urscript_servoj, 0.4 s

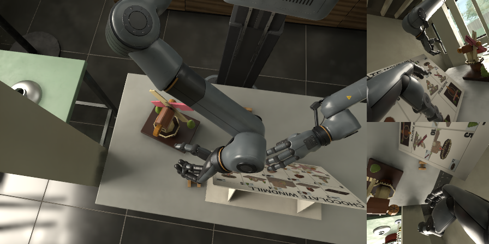R joints 83 31 -101 93 66 -98 21, 536 -140 265, -12 -94 -32, 55 20 -81, 51, tips 17 13 123, 27 80 125, 6 80 125, -13 40 67. L joints -6 64 -50 114 35 14 14, 419 143 148, 28 -55 -79, -66 49 -58, 96, tips 17 13 122, 29 -106 123, 6 -107 125, -18 -107 121. Torso joints 857. Base. Camera 647 -84 957, -29 -10 -95, -27 96 -2
servoj([1.4532, 0.5429, -1.7706, 1.6270, 1.1433, -1.7077, 0.3597]) # right
rq_move(120) # right
set_thumb([0.017, 0.013, 0.123]) # right
set_index([0.027, 0.080, 0.125]) # right
set_middle([0.006, 0.080, 0.125]) # right
set_ring([-0.013, 0.040, 0.067]) # right
servoj([-0.1051, 1.1147, -0.8728, 1.9850, 0.6024, 0.2491, 0.2472]) # left
rq_move(0) # left
set_thumb([0.017, 0.013, 0.122]) # left
set_index([0.029, -0.106, 0.123]) # left
set_middle([0.006, -0.107, 0.125]) # left
set_ring([-0.018, -0.107, 0.121]) # left
set_torso([0.857])
set_base([0.000, 0.000, 0.0000])

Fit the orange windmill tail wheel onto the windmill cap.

servoj([1.4581, 0.5455, -1.7611, 1.6257, 1.1429, -1.7053, 0.3595]) # right
rq_move(119) # right
set_index([0.027, 0.081, 0.125]) # right
set_base([0.000, 0.000, -0.0001])
